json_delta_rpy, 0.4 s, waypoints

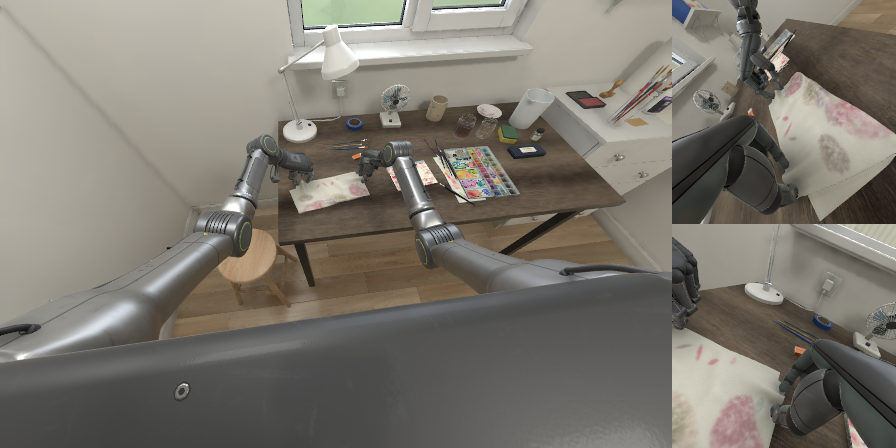R 769 -209 18, -3 21 -98, 99 11 0, 9, tips 18 37 148, 18 76 149, 8 52 89, -12 48 78, -25 47 71. L 774 43 18, 18 4 -98, -20 98 0, 13, tips 17 -33 149, 19 -75 149, 7 -52 89, -12 -48 79, -26 -46 71. Camera 123 -9 728, 51 -7 -85, -13 -99 0

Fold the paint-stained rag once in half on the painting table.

{"right": {"position": {"x": -7.9, "y": -1.8, "z": -4.2}, "rotation": {"roll": 0.0, "pitch": 0.6, "yaw": 0.1}, "grip": 0.00, "thumb": {"thumb_x": -0.1, "thumb_y": 6.4, "thumb_z": 0.0}, "index": {"index_x": 1.1, "index_y": -8.7, "index_z": 0.1}, "middle": {"middle_x": -0.9, "middle_y": 0.1, "middle_z": -0.3}, "ring": {"ring_x": -0.1, "ring_y": 0.0, "ring_z": 0.1}, "little": {"little_x": -0.4, "little_y": 0.3, "little_z": -0.4}}, "left": {"position": {"x": 0.3, "y": -8.5, "z": -4.6}, "rotation": {"roll": -0.3, "pitch": 0.2, "yaw": 0.1}, "grip": 0.01, "thumb": {"thumb_x": 1.2, "thumb_y": -8.4, "thumb_z": -0.4}, "index": {"index_x": 0.1, "index_y": 6.3, "index_z": 0.8}, "middle": {"middle_x": 0.5, "middle_y": 0.2, "middle_z": -0.7}, "ring": {"ring_x": -0.1, "ring_y": -0.2, "ring_z": -0.5}, "little": {"little_x": 0.3, "little_y": -0.1, "little_z": 0.6}}}
